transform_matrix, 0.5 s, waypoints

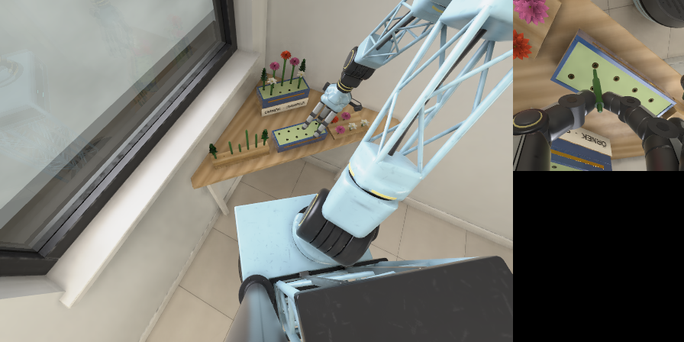R 552 -196 947, 7 14 -99, -66 75 6, 3, tips 0 -14 175, 30 99 175, 0 12 177, -30 99 175. Camera 1 192 1667, 42 -7 -90, -16 -99 0
matrix: -0.752 -0.656 0.068 0.552 -0.644 0.753 0.137 -0.196 -0.141 0.059 -0.988 0.947; gripper: 0.003; thumb: 0.000 -0.014 0.175; index: 0.030 0.099 0.175; middle: 0.000 0.012 0.177; ring: -0.030 0.099 0.175

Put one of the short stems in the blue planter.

matrix: -0.751 -0.655 0.075 0.553 -0.644 0.754 0.129 -0.195 -0.141 0.048 -0.989 0.943; gripper: 0.000; thumb: 0.000 0.013 0.160; middle: 0.000 -0.030 0.150
